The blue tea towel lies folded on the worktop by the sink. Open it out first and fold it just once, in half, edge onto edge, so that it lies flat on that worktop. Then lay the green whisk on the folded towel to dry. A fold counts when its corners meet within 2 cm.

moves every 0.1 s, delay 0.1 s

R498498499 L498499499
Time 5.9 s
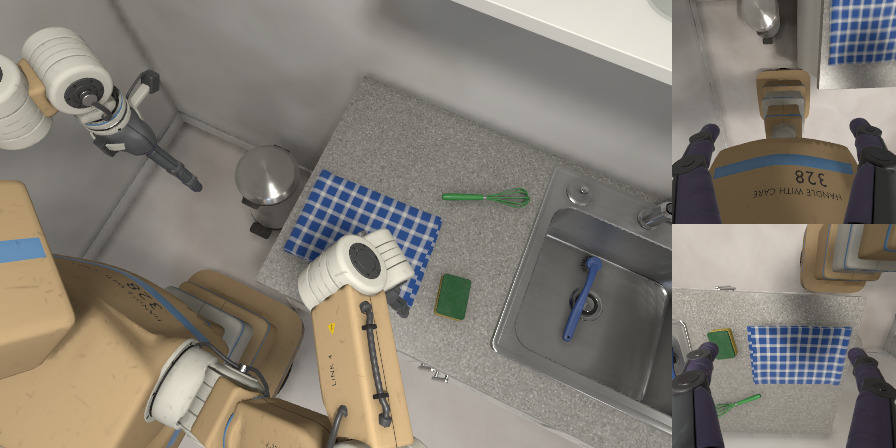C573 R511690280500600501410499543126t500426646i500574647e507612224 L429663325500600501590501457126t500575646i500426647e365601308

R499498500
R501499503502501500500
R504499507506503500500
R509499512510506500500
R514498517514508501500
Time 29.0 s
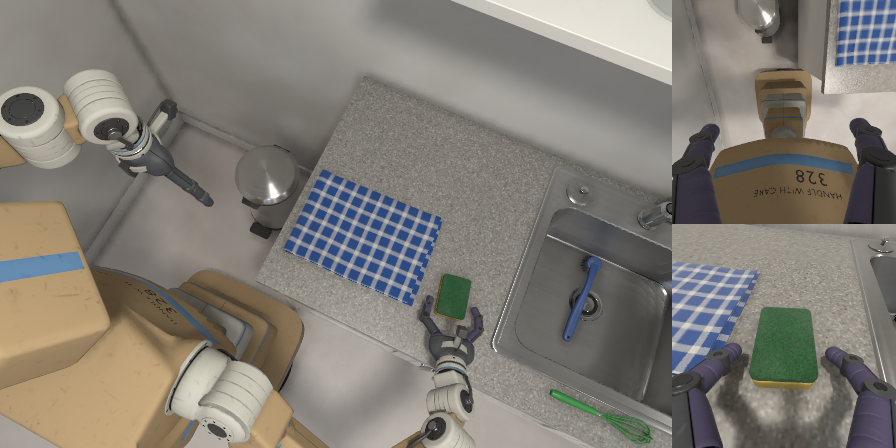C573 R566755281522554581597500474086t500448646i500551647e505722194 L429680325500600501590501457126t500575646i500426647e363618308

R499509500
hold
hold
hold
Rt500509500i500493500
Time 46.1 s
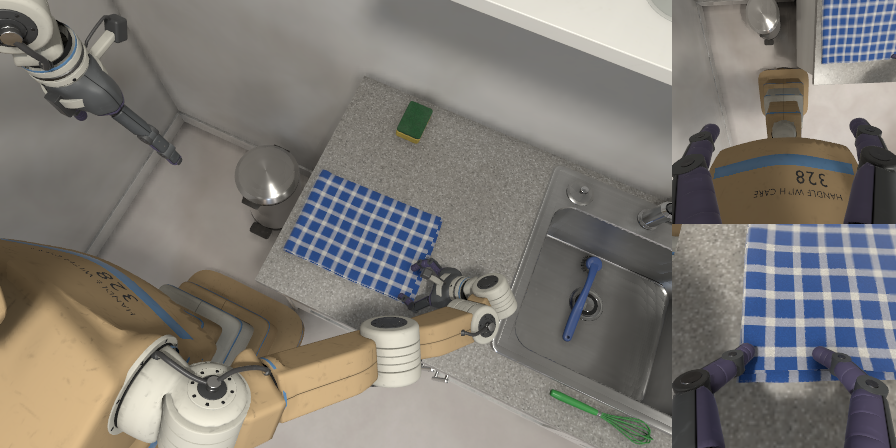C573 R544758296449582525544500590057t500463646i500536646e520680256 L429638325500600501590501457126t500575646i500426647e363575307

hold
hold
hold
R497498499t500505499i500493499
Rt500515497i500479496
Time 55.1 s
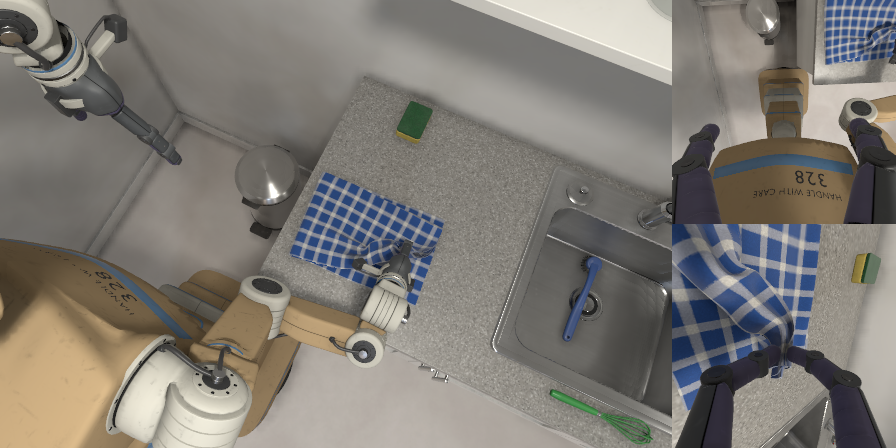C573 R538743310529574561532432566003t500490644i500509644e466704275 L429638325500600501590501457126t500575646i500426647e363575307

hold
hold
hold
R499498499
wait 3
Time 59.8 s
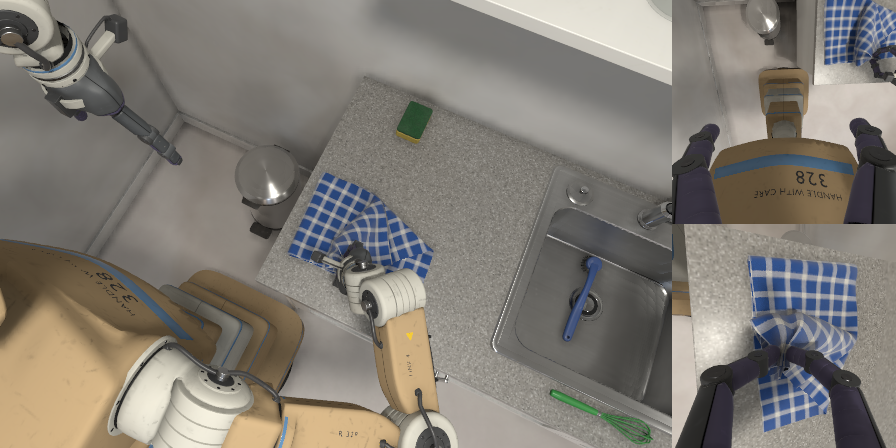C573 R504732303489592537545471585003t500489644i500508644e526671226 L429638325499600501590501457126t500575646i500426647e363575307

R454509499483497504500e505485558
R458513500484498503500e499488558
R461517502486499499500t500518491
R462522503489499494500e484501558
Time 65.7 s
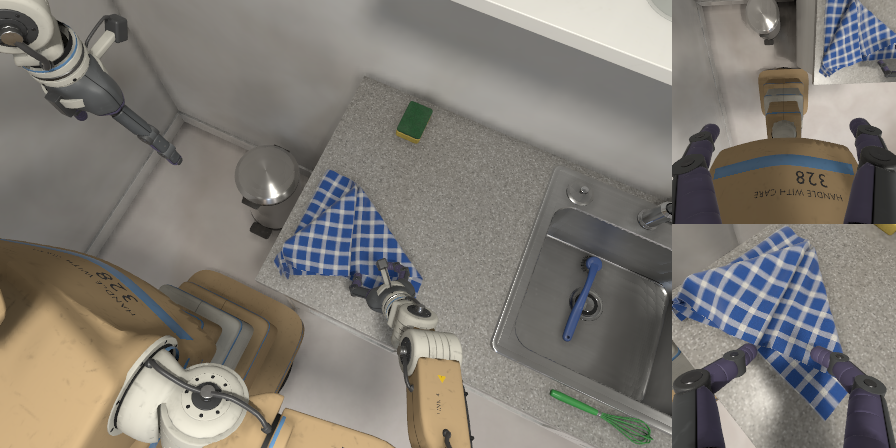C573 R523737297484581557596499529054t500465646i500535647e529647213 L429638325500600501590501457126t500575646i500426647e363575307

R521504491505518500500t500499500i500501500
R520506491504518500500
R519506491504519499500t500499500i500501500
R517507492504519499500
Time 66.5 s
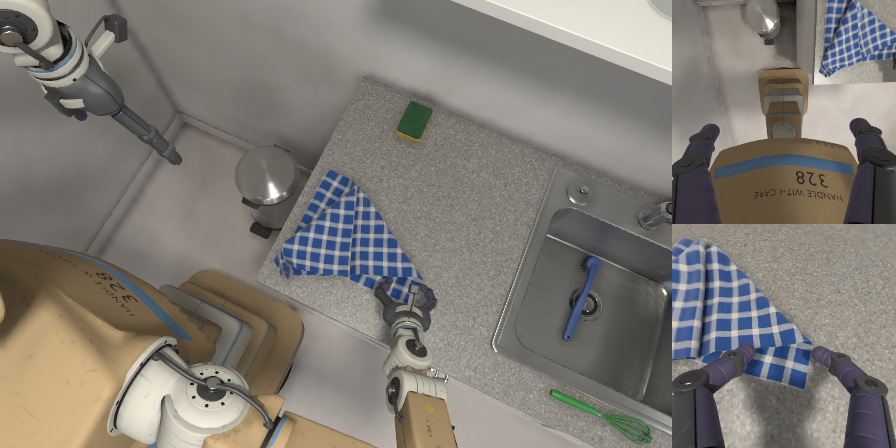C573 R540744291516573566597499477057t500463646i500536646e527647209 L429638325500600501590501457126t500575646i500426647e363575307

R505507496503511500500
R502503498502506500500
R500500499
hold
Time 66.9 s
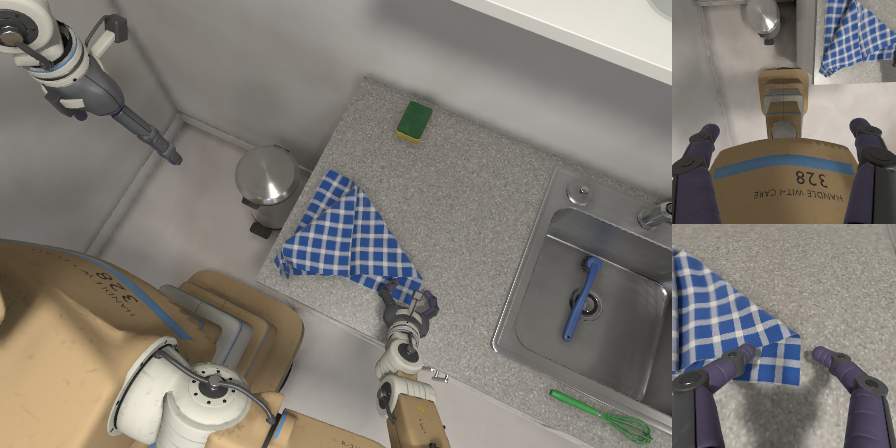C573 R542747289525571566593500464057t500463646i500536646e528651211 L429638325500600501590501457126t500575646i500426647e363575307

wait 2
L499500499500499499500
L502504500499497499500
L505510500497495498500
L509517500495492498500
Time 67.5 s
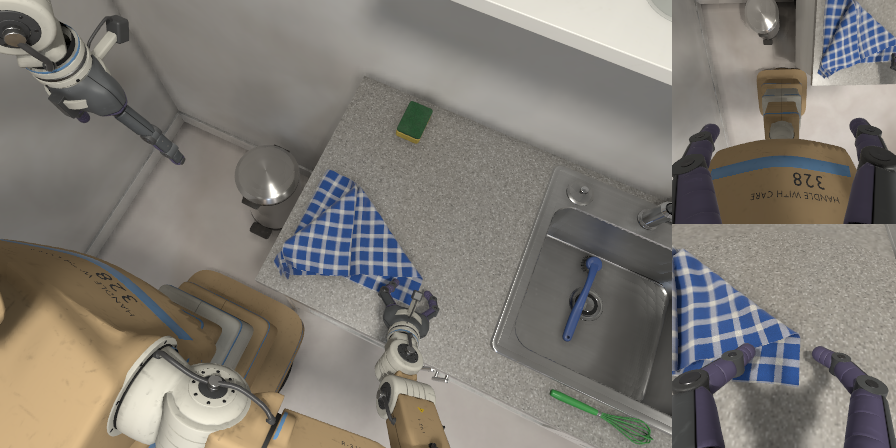C573 R542747289525571566593500464057t500463646i500536646e528651211 L430639325500600500592500460126t500575646i500426647e363575307

L513523500493489497500
L516528499492486496500
L518533497490482495500
L521539494488478495500e513518530
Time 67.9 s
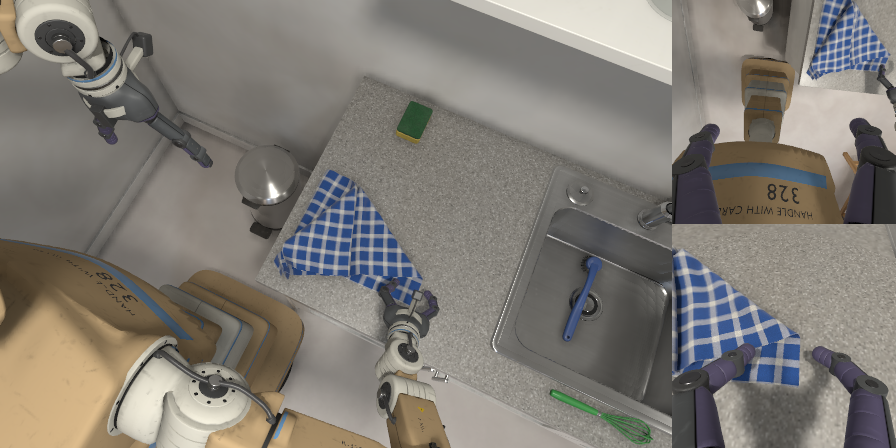C573 R542747289525571566593500464057t500463646i500536646e528651211 L437650325505599490597492477126t500575646i500426647e367579315

L522542491486476496500
L523547487483473497500
L523549483481469498500
L523551479479466500500e516538536
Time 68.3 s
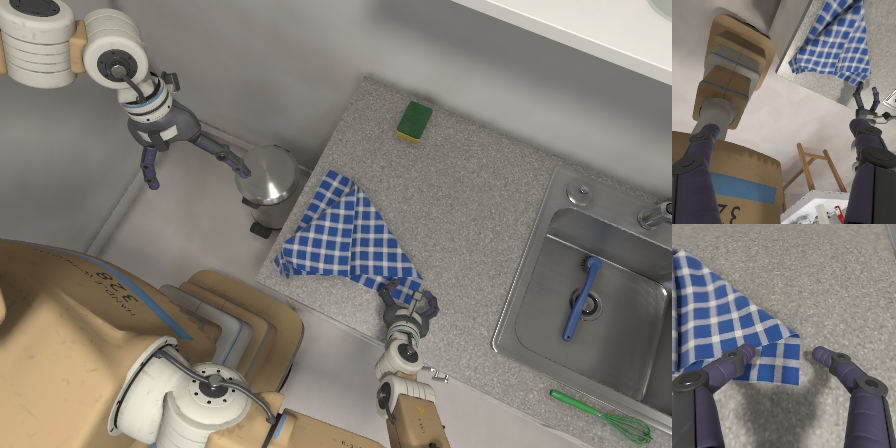C573 R542747289525571566593500464057t500463646i500536646e528651211 L449671320517594471597488521126t500575646i500426647e373591333

L522551474477463502500
L520550469474461504500
L518548467472458506500
L516545465470457509500
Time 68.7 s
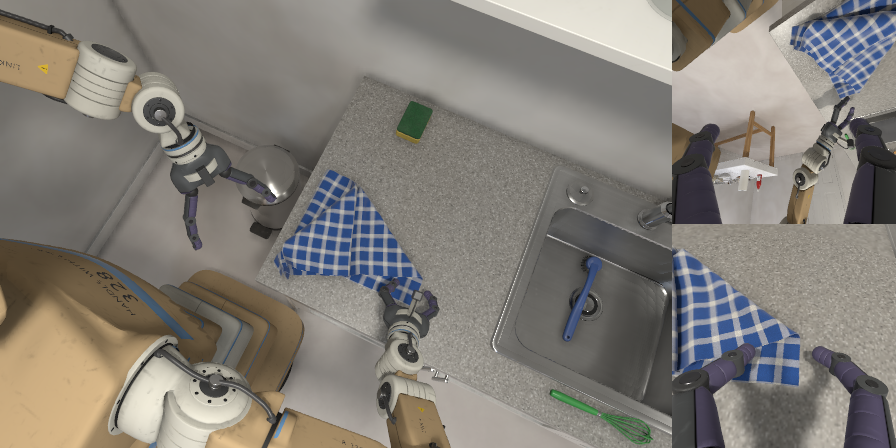C573 R542747289525571566593500464057t500463646i500536646e528651211 L457689309531584455577506563126t500575646i500426647e378605343

L513543463468456512500
L510538463467456514500
L507536463465455516500
L504533464464455518500
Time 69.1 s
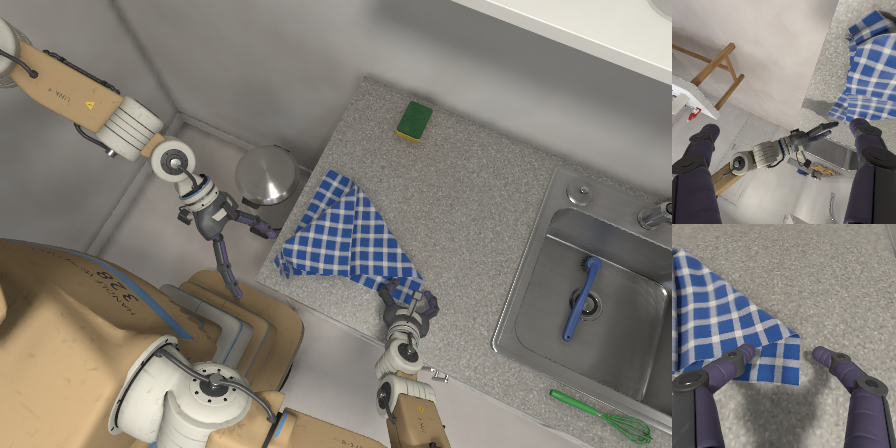C573 R542747289525571566593500464057t500463646i500536646e528651211 L464706295548568445523551583126t500575646i500426647e381630353

L501528467464457519500
L503521471463457519500e491569493
L509511481460456517500
L516502495457456514500
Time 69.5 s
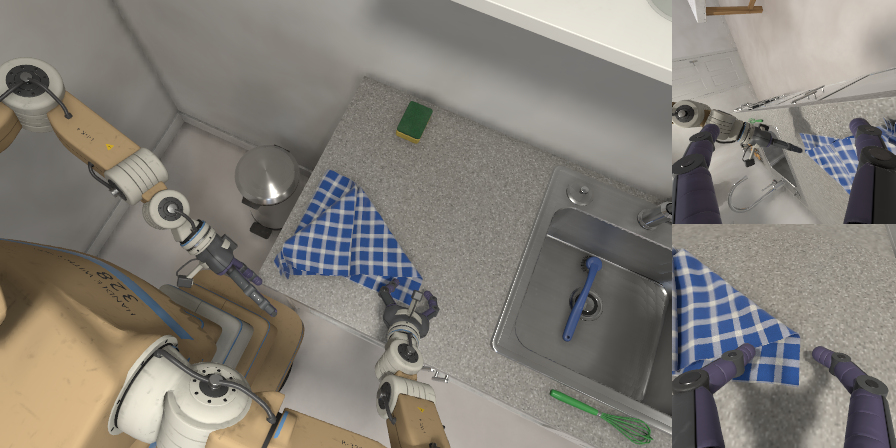C573 R542747289525571566593500464057t500463646i500536646e528651211 L467717282568553449457585531126t500575646i500426647e377665352

L520500510455455511500
L518505523456455510500
L511513530458456511500
L503521532461460511500e477540475
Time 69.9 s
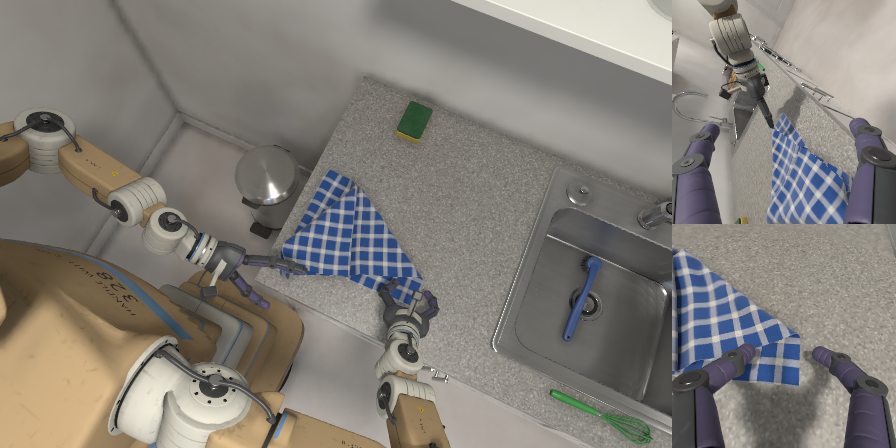C573 R542747289525571566593500464057t500463646i500536646e528651211 L475718288585541467448574457126t500575646i500426647e370683346

L495528531464462511500
L489532528468465511500
L485533524472469510500e480526476
L483531519476473509500
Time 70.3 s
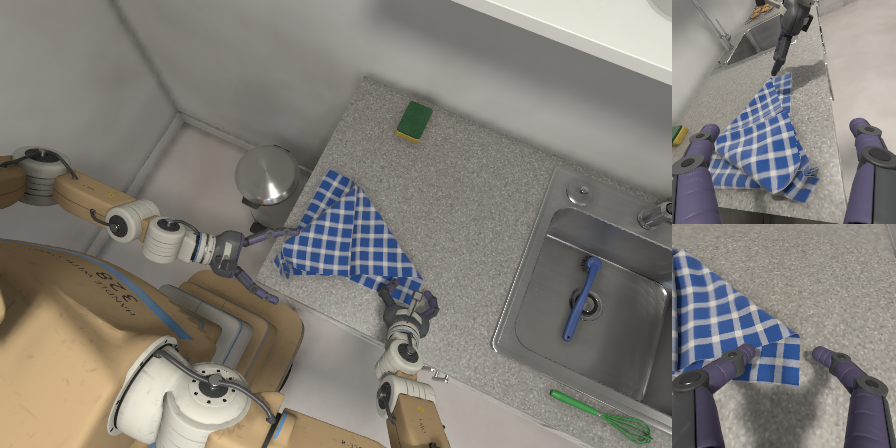C573 R542747289525571566593500464057t500463646i500536646e528651211 L473731301589545492475531408126t500575646i500426647e360699336

L482528515481477508500
L483524511485482507500
L486518507489486505500e493507489
L491511504493491503500
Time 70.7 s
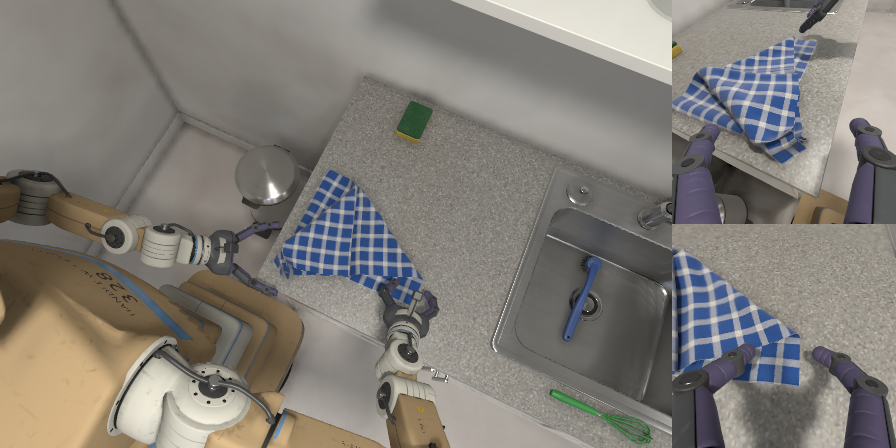C573 R542747289525571566593500464057t500463646i500536646e528651211 L466743307583555505505502400126t500575646i500426647e352706327

L495505502
hold
L498499499500500500500
L498498499
hold
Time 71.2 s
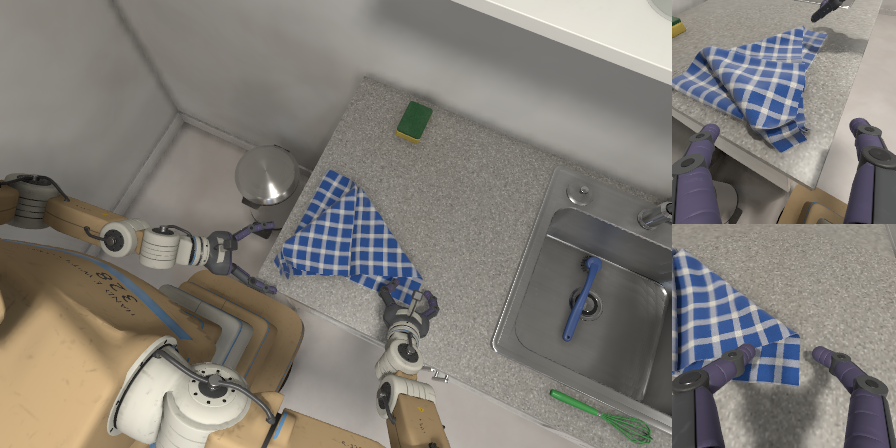C573 R542747289525571566593500464057t500463646i500536646e528651211 L465745308582557506508499400126t500575646i500426647e352707327

L499500499500499500500t500495500i500505500
L499502497500498500500
L500506495500497500500t500488500i500512500
L500510494501495500500t500489500i500511500
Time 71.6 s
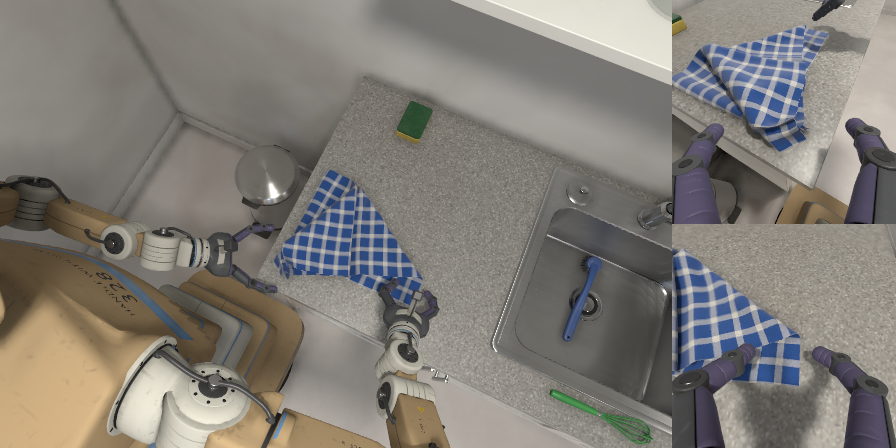C573 R542747289525571566593500464057t500463646i500536646e528651211 L465746307582557508510499400122t500570646i500431647e352707326

L501512493501494500500t500491500i500511500
L501513494500494499500t500494500i500511500
L501513496500495499500t500495500i500511500
L500514498t500495500i500511500
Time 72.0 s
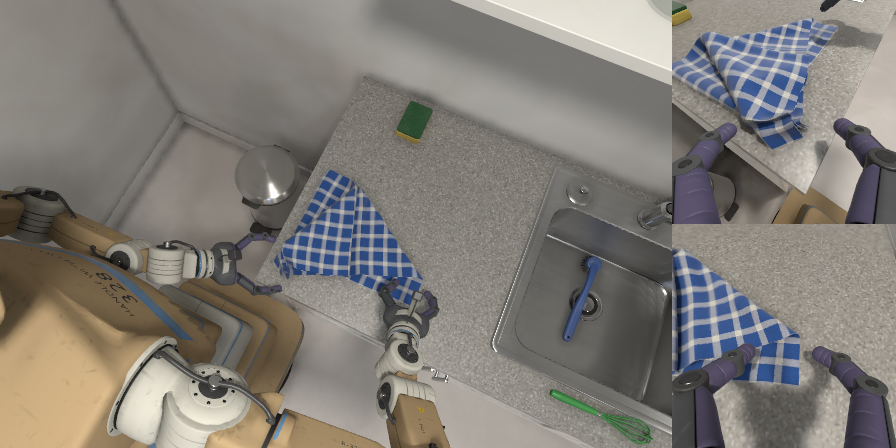C573 R542747289525571566593500464057t500463646i500536646e528651211 L466752305581556515518500402092t500557647i500447647e355709319

L500511499t500494500i500511500
L500508500t500493500i500511500e505499499
L500505500t500492500i500511500
Lt500492500i500512500
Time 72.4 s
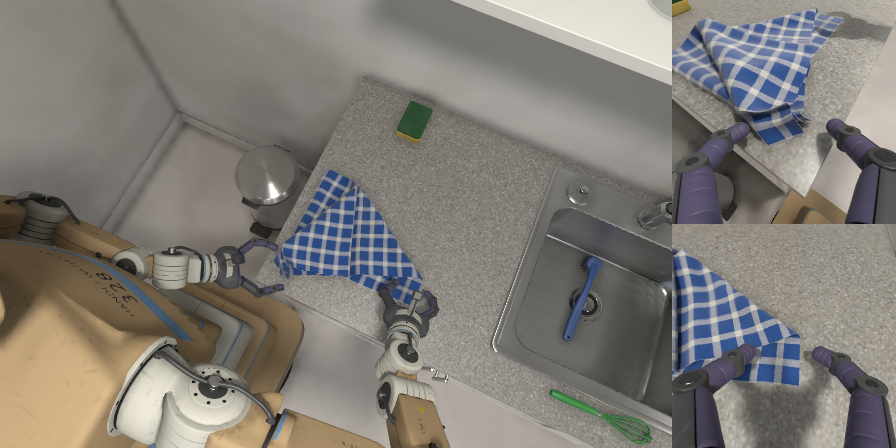C573 R542747289525571566593500464057t500463646i500536646e528651211 L466756305581556516519500402074t500550646i500459647e356709318

Lt500492500i500512500
Lt500492500i500512500
Lt500490500i500513500
Lt500488500i500513500
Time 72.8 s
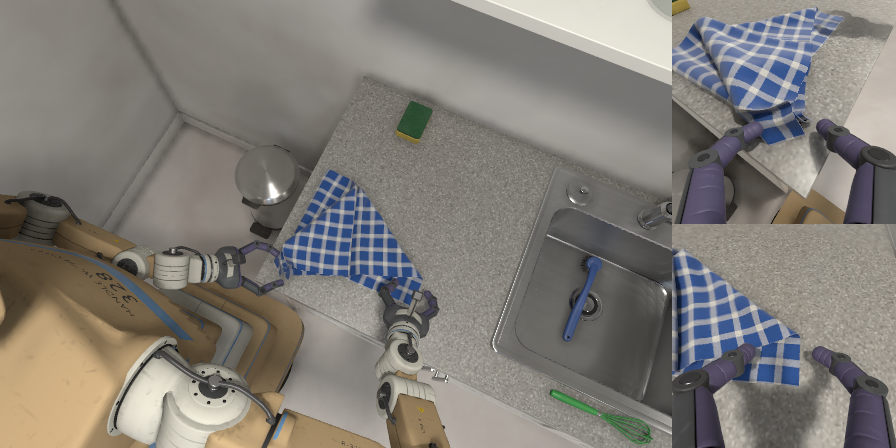C573 R542747289525571566593500464057t500463646i500536646e528651211 L466757305581556516519500402050t500539646i500473647e356709318

Lt500488500i500508500
L498497500t500487499i500506499
Lt500487499i500504499
Lt500494498i500511496
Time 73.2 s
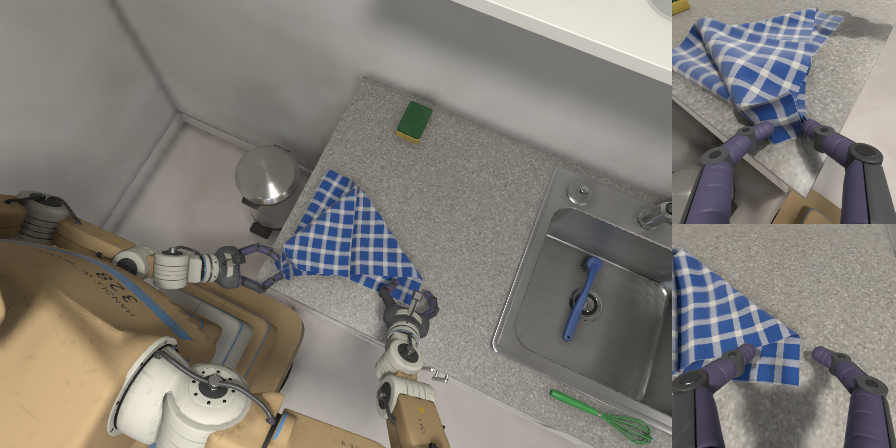C573 R542747289525571566593500464057t500463646i500536646e528651211 L466756305581556516519500402022t500522646i500483647e356709318

Lt500483493i500530486
Lt500473485i500543472
Lt500472484i500537472
Lt500480490i500526483
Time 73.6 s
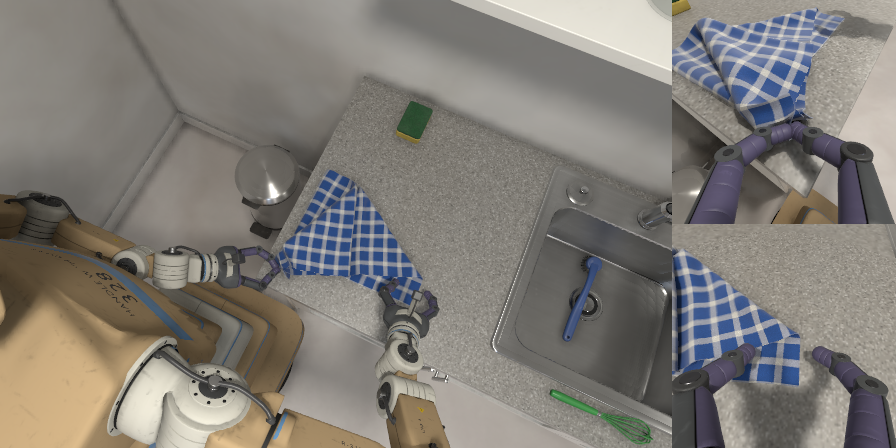C573 R542747289525571566593500464057t500463646i500536646e528651211 L466756305581556516519500402000t500511641i500502639e356709318

Lt500505505i500482508
hold
hold
hold
hold
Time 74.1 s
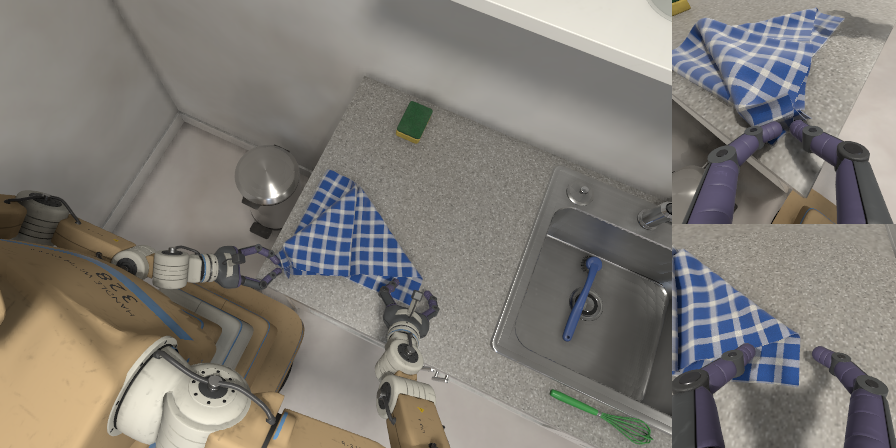C573 R542747289525571566593500464057t500463646i500536646e528651211 L466756305581556516519500402011t500515646i500487646e356709318

Li500499500
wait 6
L498503499
L498507499
L498506499
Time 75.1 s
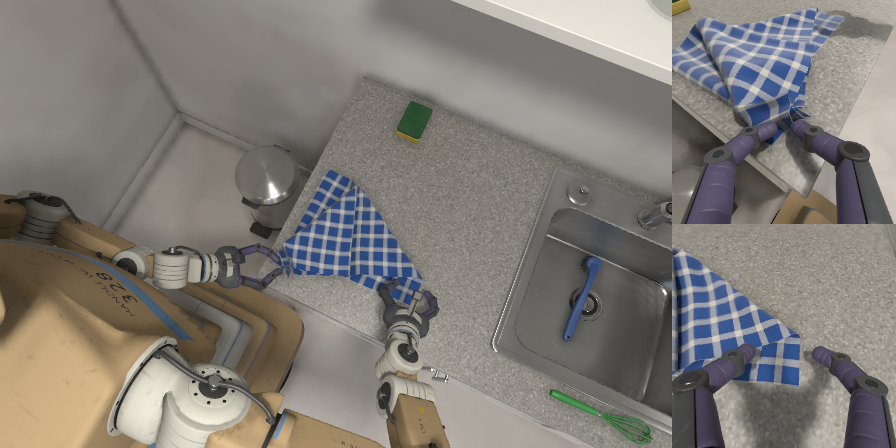C573 R542747289525571566593500464057t500463646i500536646e528651211 L466758305581556516519500402013t500515646i500486647e356709317

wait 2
L499499500
hold
L499500500
L499502500
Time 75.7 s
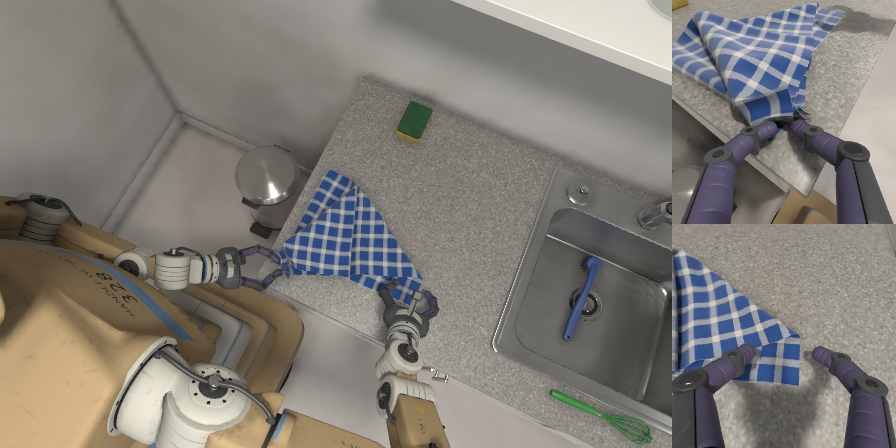C573 R542747289525571566593500464057t500463646i500536646e528651211 L466759305581556516519500402013t500515646i500486647e356709317

L498503499
L498502499
L498502499
L499502500
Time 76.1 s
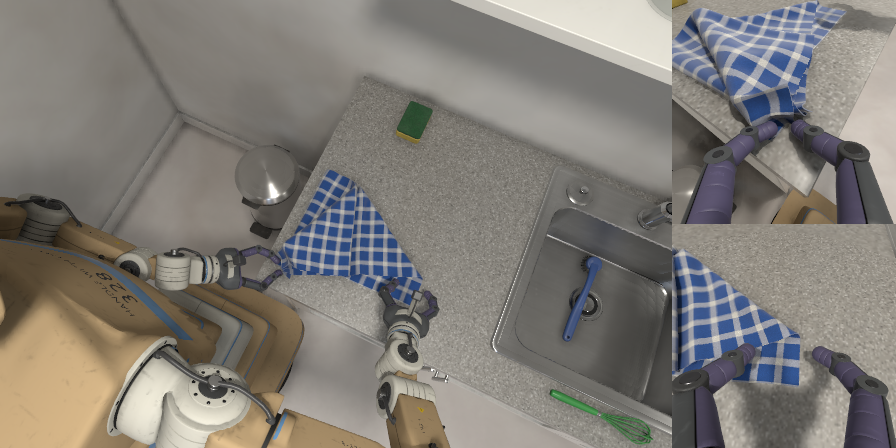C573 R542747289525571566593500464057t500463646i500536646e528651211 L466760305581556516519500402012t500515646i500486646e356709317

hold
Li500499501
hold
L498502499
hold
Li500498501
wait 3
R496503500500503499500
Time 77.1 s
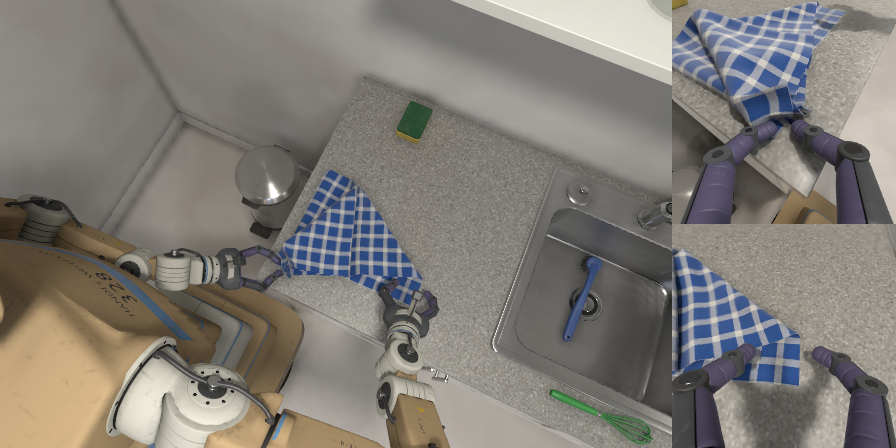C573 R542747289525571566593500464057t500463646i500536646e528651211 L466760305582556516519500402013t500515646i500485646e356709316

R494507500500505499500t500501500i500498500
R491512501500508500500i500499500
R490515501500511500500
R490516501500512500500t500504500i500493499e498523509 Li500499501
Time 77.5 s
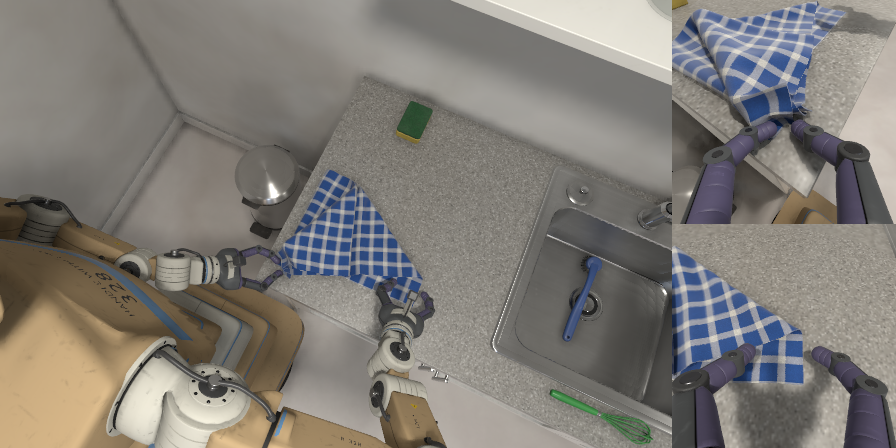C573 R541750290530571564591500458056t500464646i500536647e528654213 L466760305581556516519500402013t500515646i500485646e356709316

R490516500499512499500t500500501i500499500
R491513499499510499500t500505500i500493499
R492509500500507499500t500499500i500502500
R496504500500504500500
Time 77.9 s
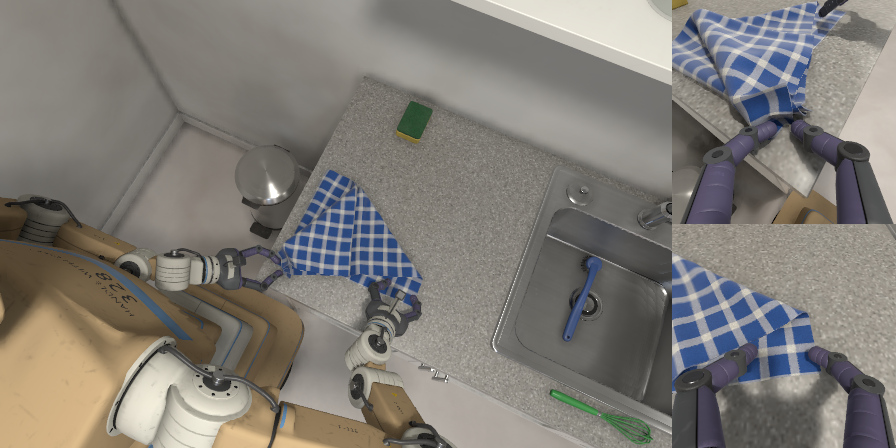C573 R537757290540571557582499443048t500467646i500531646e527664218 L466760305581556516519500402013t500515646i500485646e356709316

R497501500i500504501
hold
Li500498502
hold
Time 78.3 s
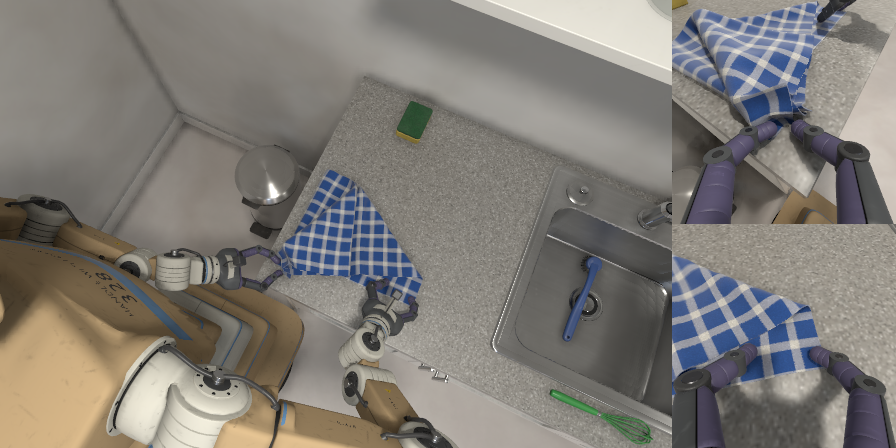C573 R536759290542571556581499441053t500465646i500535647e527665218 L466760305582556516519500402013t500515646i500485647e356709316

R499499499
R499500499
R499500500
R499500500
R499500500 Li500498501
R499501499
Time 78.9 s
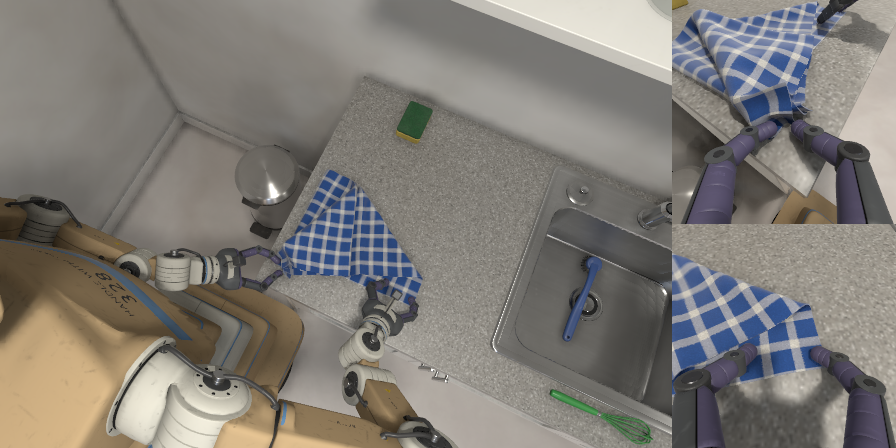C573 R537759290542571556581499441053t500465646i500535647e527666218 L466760305582556516519500402013t500515646i500486647e356709316

L499502500
Li500498500
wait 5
Rt500505500i500495500 L498502500i500499501
R498500500
Rt500512500i500488500
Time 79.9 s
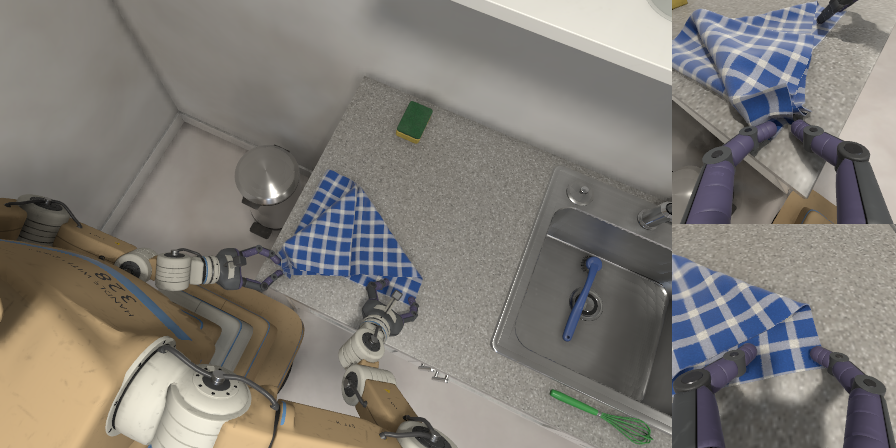C573 R537759290542571556581499441051t500466646i500534647e527666219 L466760305581556516519500402013t500515646i500485646e356709316

Rt500512500i500488500
Rt500505500i500495500
Rt500505500i500494500
Rt500505500i500495500 Li500499502
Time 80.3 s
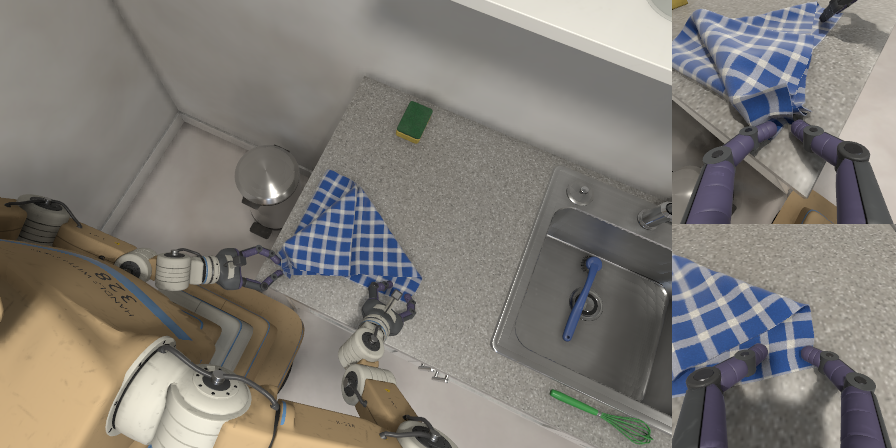C573 R537759290542571556581499441032t500476646i500524647e527666219 L466760305581556516519500402013t500515646i500485646e356709316

hold
Rt500505500i500494500
Rt500506500i500494500
Ri500494500
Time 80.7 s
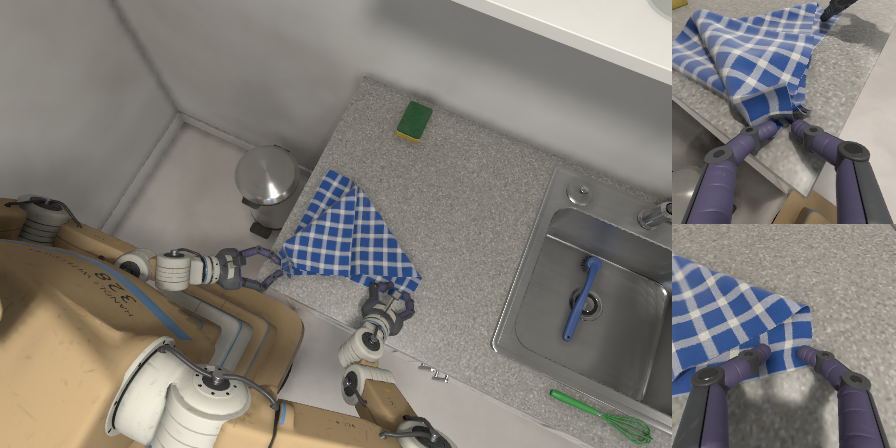C573 R536759290542571557581500441023t500480646i500519647e527666219 L466760305582556516519500402013t500515646i500486647e356709316

Rt500506500i500494500
Rt500507500i500494500
Rt500507499i500494499 L498503500i500498500
R500501498t500507499i500494500
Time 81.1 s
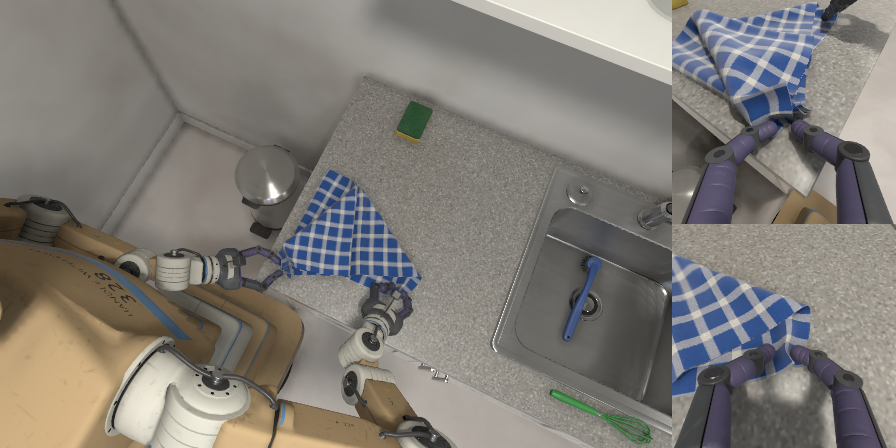C573 R536759290541571557581500441013t500484647i500513647e527666219 L466760305582556516519500402013t500515646i500486647e356709316

Rt500507499i500494500 L498502500
Rt500506499i500495500 L498502500
Rt500506500i500494500
Rt500506499i500494499 Li500498501
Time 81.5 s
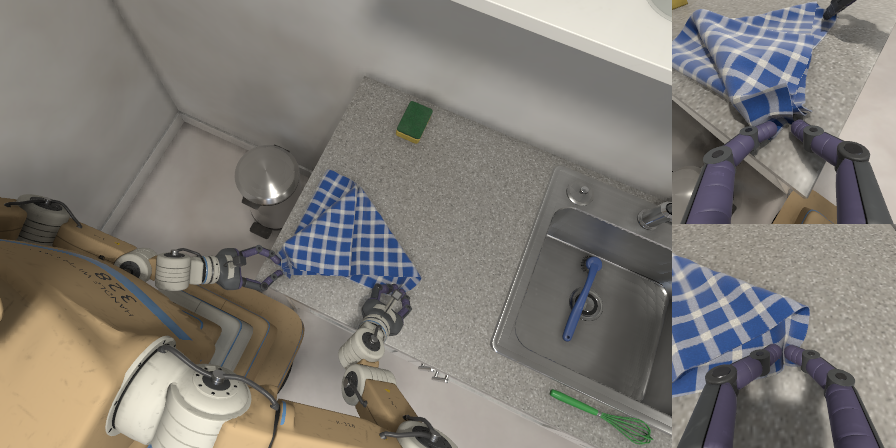C573 R536759290541571557581500441001t500490647i500507647e527666218 L466760305582556516519500402013t500515646i500485646e356709316

R500497498500500500500t500507499i500493499
R503494495t500511495i500486493 L498503500
R506489492500500499500t500521489i500472484e499491488
R510483487499501499500t500523487i500469481e497487480
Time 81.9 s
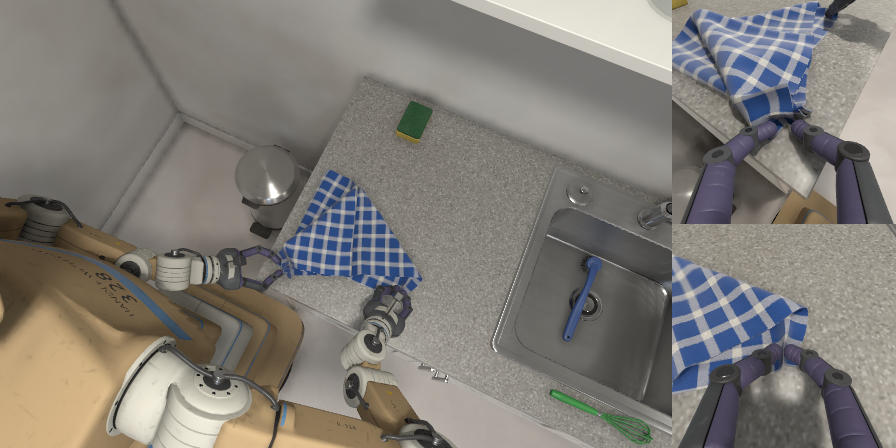C573 R538758289541571557581500441000t500490648i500507648e527665218 L466760305582556516519500402013t500515646i500486646e356709316

R513481485t500517492i500477488e496485477 L497502500
R514484486501503500500e495488479
R515488487501504499500e494494481
R515489486501505499500e492497481
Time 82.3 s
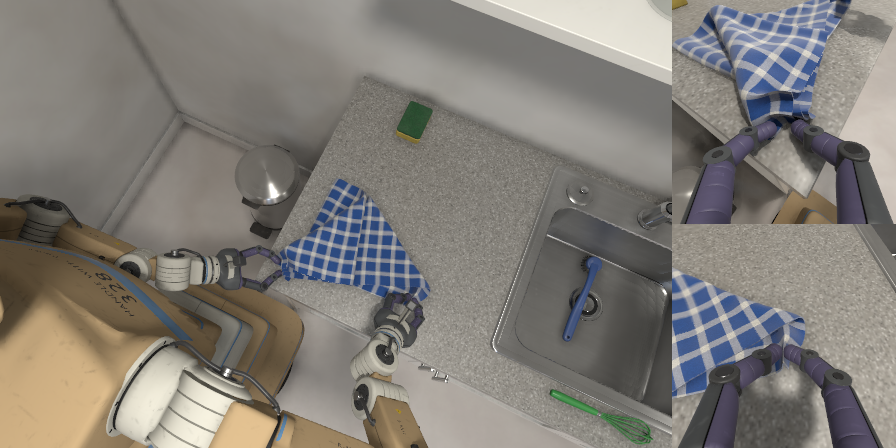C573 R544751282544571555579499438000t500490648i500507648e525659207 L466760305582556516519500402013t500515646i500485647e356709316

R516489486501505499500e491498481
R519489484501506498500e488500479
R521491481501507498500e486502478
R523490479501507498500e485503478 L498502500
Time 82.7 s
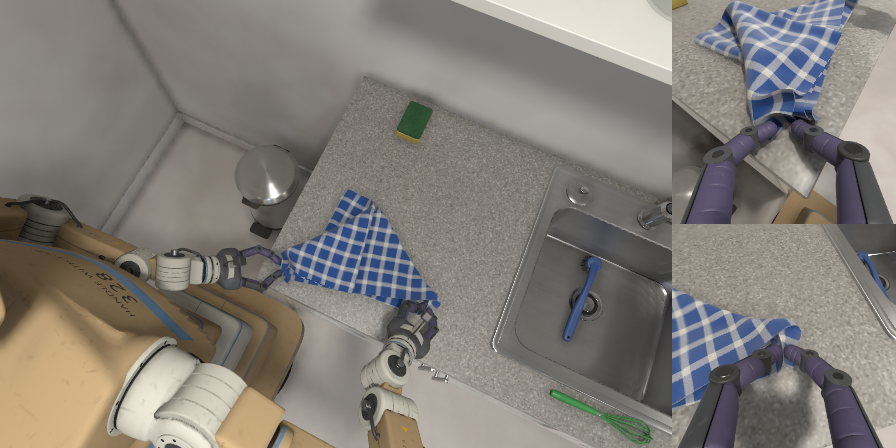C573 R551748277548570553574499433000t500490648i500507648e522658202 L466760305582556516519500402013t500515646i500486646e356709316

R525491478501507498500e484504478
R526491479501507498500e483507480
R527492479501507499500e481510482
R524494479501506499500e482512485
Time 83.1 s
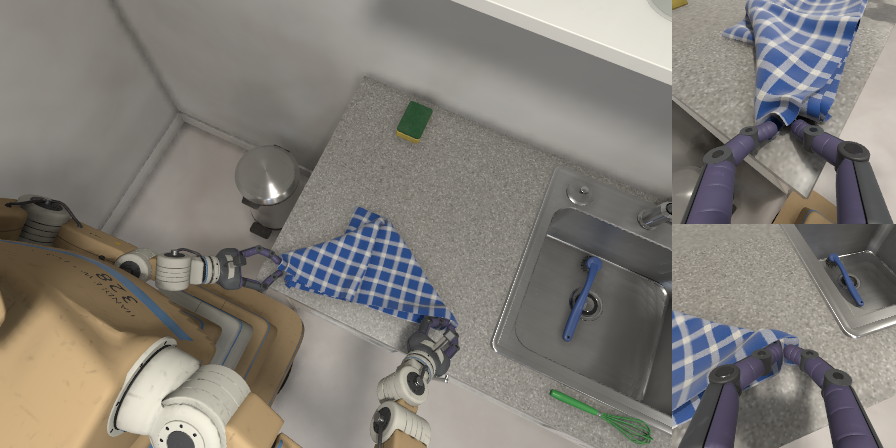C573 R561746268554569549568499426000t500491648i500507648e515660193 L466760305582556516519500402013t500515646i500486646e356710316

R520496483501505499500e484513489
R514498488501503499500 L497503500
R507498494500502499500
Re498504499
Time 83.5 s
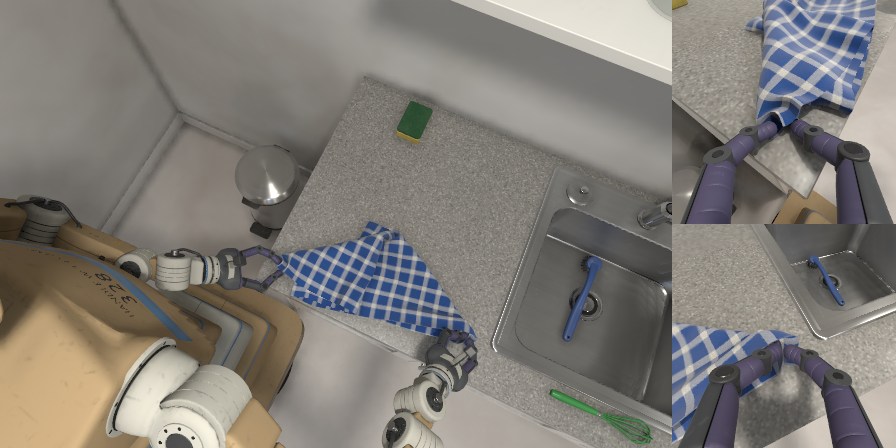C573 R570745261557568546563499422000t500491648i500507648e509664188 L466760305582556516519500402013t500515646i500485646e356709316

hold
hold
Li500498502
L498502500
hold
Li500498501
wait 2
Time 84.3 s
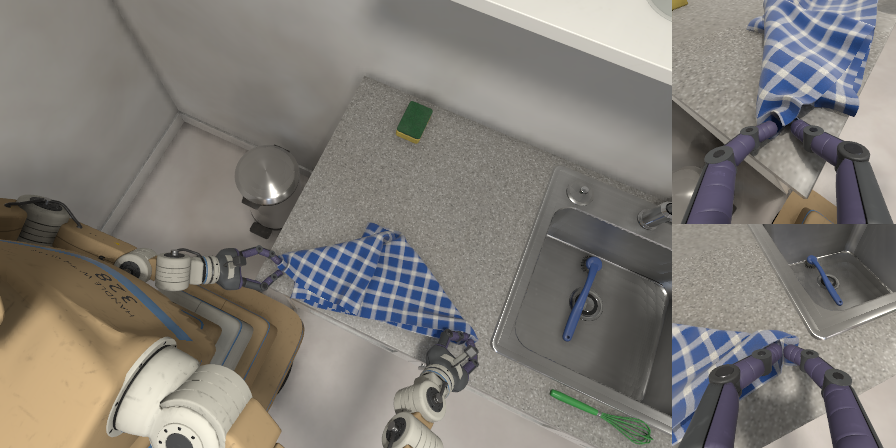C573 R570745262558568546563499422000t500491648i500507648e509665188 L466760305582556516519500402013t500515646i500486647e356709316

L497498500
L494497500t500505500i500492501
L492498499t500512500i500484500
L490498498t500504500i500493499
Lt500512500i500489499
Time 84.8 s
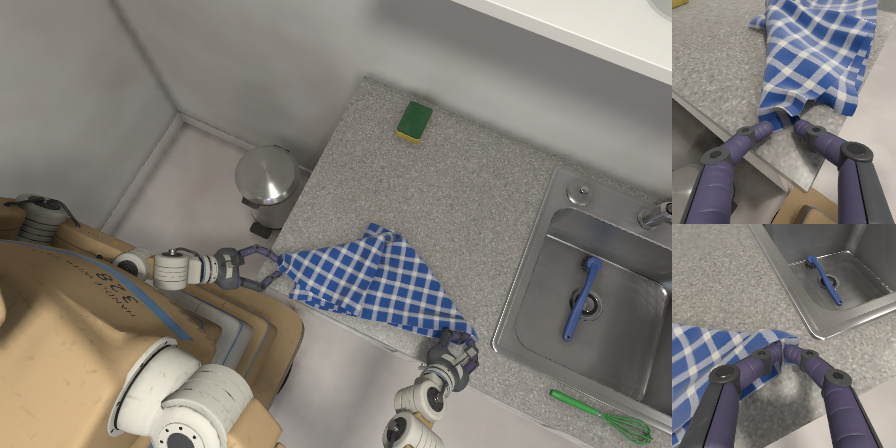C573 R570745262558568546563499422000t500491648i500507648e509665188 L465760305581556516519500402025t500520646i500479648e355710317

Lt500514500i500489499
Lt500513500
hold
hold
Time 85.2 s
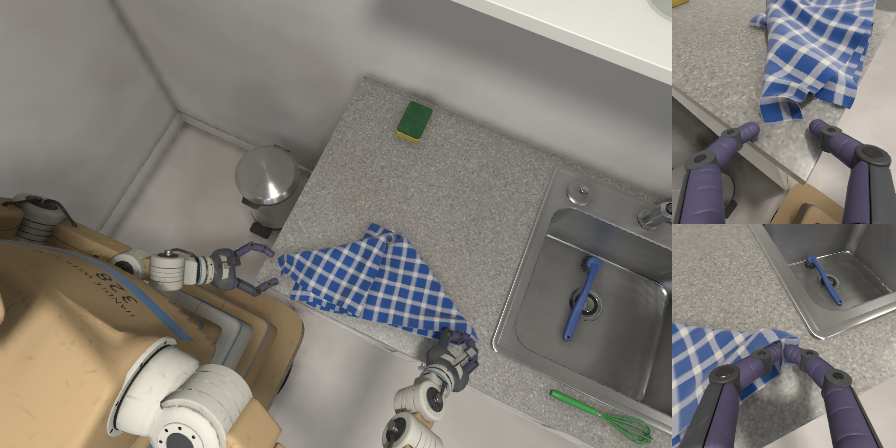C573 R570745262558568546563499422000t500491648i500507648e509665187 L463760305581556516519500402052t500535646i500466647e353710317

hold
hold
L502499502500503500500
L505499504500505500500
L507499505500507500500
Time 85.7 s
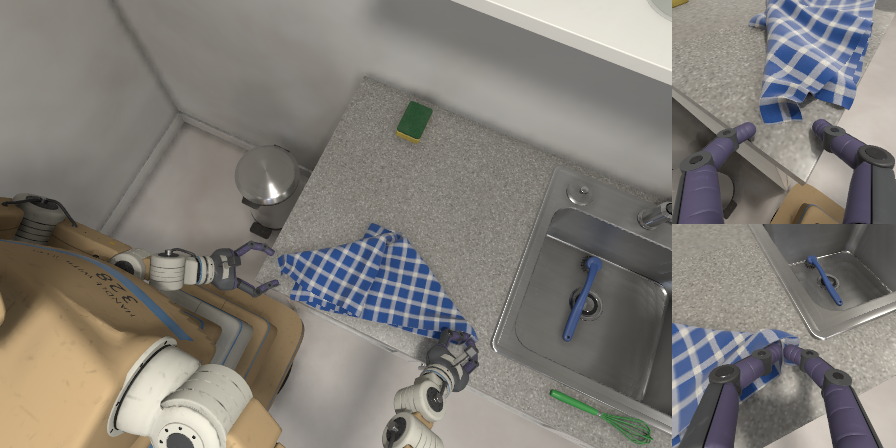C573 R570745262558568546563499422000t500491648i500507648e509665188 L464759305581556515518500402056t500537646i500464646e353710318

L507499504500507500500
L507499504500507500500
L506499504500506500500
L503499503500504500500
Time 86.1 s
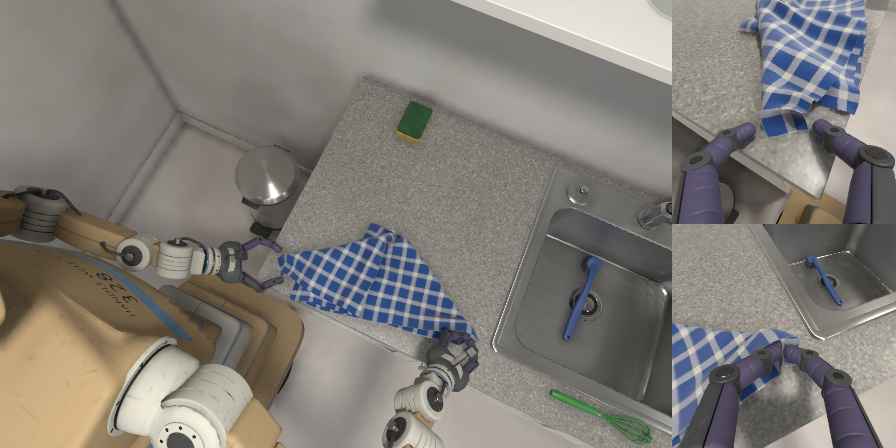C573 R570745262558568546563499422000t500491648i500507648e509665188 L467760307582556507509500400056t500537646i500464646e355708321

hold
hold
hold
hold
hold
